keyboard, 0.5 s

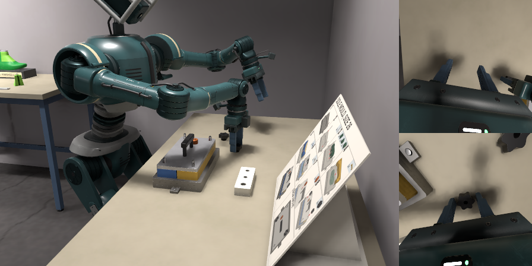R 123 464 1200, 0 100 0, 47 0 88, 47. L 242 329 1387, 36 92 -16, -41 0 -91, 58. Base. Camera 484, -1 33 95, 100 2 0

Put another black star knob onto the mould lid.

R> x47
